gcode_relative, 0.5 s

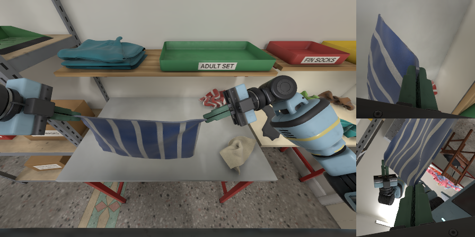R 445 -89 1054, -25 93 -28, -60 -38 -70, 2. L 440 301 1064, 56 -17 -81, 82 0 57, 3. Base. Head 0 46. Camera 197 0 1306, 70 0 -72, 0 -100 0

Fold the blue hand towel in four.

T1 G91 G1 X11.7 Y0.3 Z-44.1 A-0.9 B-4.5 C0.6 S0.0
T2 G91 G1 X13.0 Y0.3 Z-44.9 A0.0 B0.0 C0.0 S0.2
